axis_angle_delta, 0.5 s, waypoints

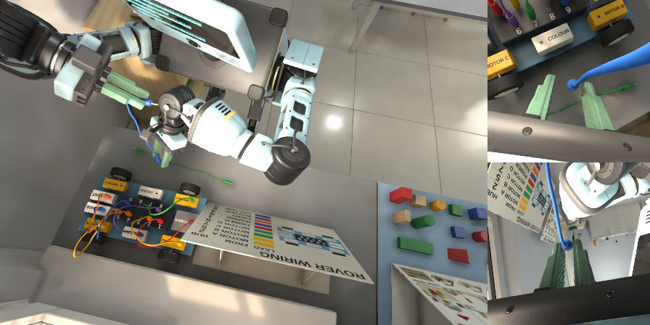R 489 -20 1155, -11 83 -55, -99 -13 0, 12. L 493 -59 850, 47 -22 -85, -50 -87 -5, 36. Base. Camera 713 252 1565, -38 -9 -92, -34 94 5

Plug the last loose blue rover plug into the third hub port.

right position: 0.0 0.0 0.0; gripper: 0.0
left position: 0.4 -0.3 0.0; rotation: -0.51 -0.86 -0.03 0.2
base: 0.0 0.0 0.0
